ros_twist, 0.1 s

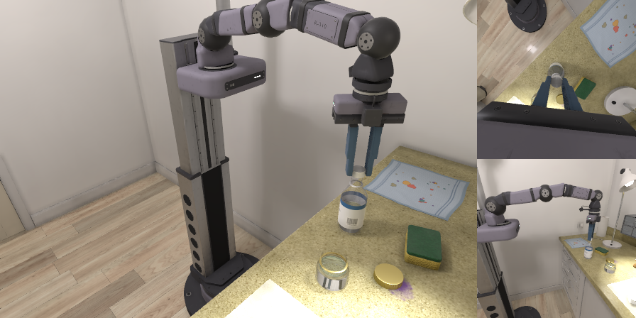R 647 -105 170, 0 1 -100, 77 64 1, 29. Camera 914 -699 553, -65 58 -49, 69 72 -5

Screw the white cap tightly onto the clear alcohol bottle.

twist: {linear: {x: 0.002, y: 0.005, z: -0.032}, angular: {x: 0.00, y: 0.00, z: 0.00}}
gripper: {position: 0.018}
